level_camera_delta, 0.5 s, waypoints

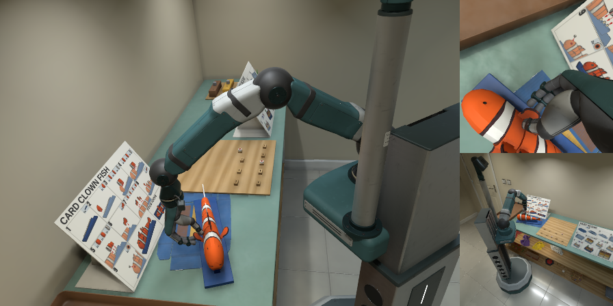R -169 715 715, 65 76 10, -75 65 -12, 20, tips 15 29 124, 25 64 125, 7 64 125. Base. Camera 1637, -5 52 85, 100 9 0

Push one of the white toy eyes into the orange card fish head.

R495496500500500500502t500499500i499502500m500502500
